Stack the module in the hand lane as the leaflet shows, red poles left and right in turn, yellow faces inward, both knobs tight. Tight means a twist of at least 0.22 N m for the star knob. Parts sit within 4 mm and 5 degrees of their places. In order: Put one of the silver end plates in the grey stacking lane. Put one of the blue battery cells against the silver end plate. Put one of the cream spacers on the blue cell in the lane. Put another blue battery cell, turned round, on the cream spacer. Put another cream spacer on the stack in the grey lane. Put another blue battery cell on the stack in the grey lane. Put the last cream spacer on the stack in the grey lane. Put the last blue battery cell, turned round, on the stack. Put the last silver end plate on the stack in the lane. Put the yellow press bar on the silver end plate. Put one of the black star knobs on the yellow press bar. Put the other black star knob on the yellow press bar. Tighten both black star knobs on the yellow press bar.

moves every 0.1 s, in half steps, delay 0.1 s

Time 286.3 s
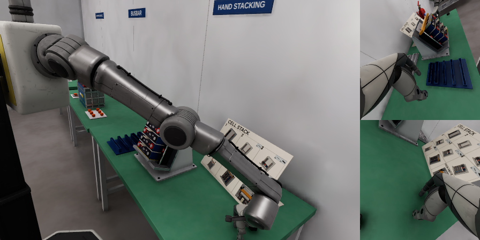C522 R565662395500600500509500600028t513519634i516581635m507547579r489543571e504561394 L416605585500600500408500539031t513482634i517417635m506453580r489457571e309548580

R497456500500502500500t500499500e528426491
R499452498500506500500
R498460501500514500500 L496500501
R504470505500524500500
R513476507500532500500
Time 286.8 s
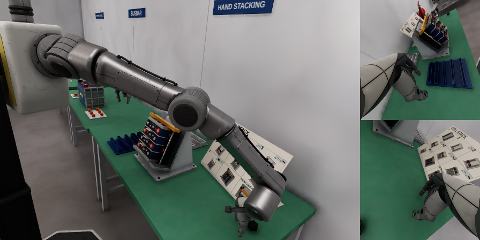C522 R565654395500600500516500599031t513518634i516583635m507547580r489543571e510544391 L416605585499600500408500539031t513482634i517416635m506453580r489456572e308548580

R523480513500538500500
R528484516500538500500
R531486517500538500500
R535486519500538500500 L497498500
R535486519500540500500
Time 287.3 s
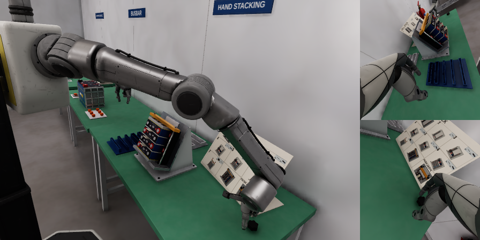C522 R573650399500600500550500586031t513518634i516583635m507547580r489543571e512534390 L416605585499600500408500539031t513482634i517416635m506453580r489456572e309548580

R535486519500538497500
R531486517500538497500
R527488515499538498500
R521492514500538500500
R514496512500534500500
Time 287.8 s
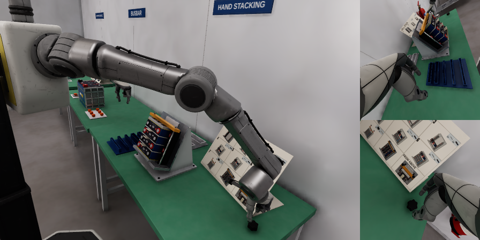C522 R581648403500600500574500567031t513518634i516583635m507547580r489543571e513531392 L416605585500600500408500539031t513482634i517416635m506453580r489456572e308548580

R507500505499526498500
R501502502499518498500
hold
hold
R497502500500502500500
